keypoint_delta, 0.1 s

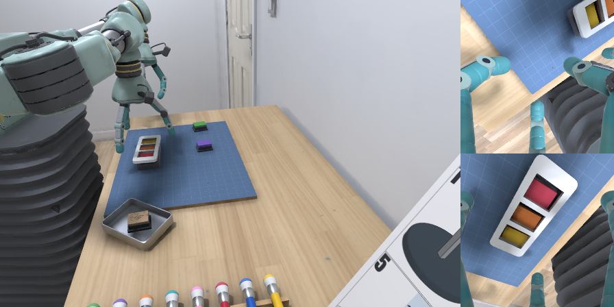R -241 326 736, 0 100 0, -98 0 -17, 142, tips 0 -80 147, 69 40 148, -69 40 147. L -261 287 932, 9 94 -33, 16 -34 -93, 65, tips 0 40 147, 35 -20 146, -35 -20 147. Base. Camera 412, -2 47 88, 100 3 0

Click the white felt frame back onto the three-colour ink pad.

R500500500500500500500500500t500498500i502501499m498501499 L500500500501498496499502504t500500500i500500500m500500500 B500500500
